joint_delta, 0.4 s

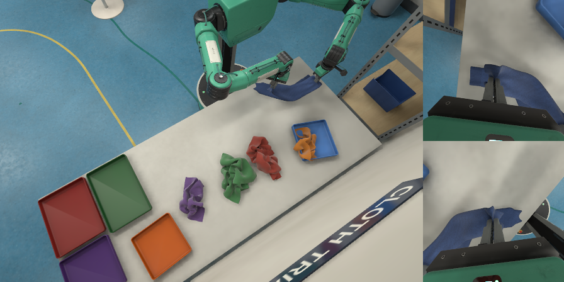R joints 97 25 -101 117 91 -80 141, 455 -35 904, 0 0 -100, -77 -64 0, 4. L joints 85 46 -87 108 86 -90 67, 556 204 904, 0 0 -100, 8 -100 0, 3. Torso joints 580. Base. Camera 919 -716 2015, -31 17 -94, 52 85 -1

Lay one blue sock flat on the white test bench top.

R493497495507489505510497 L493506498510493506503497 B500500500
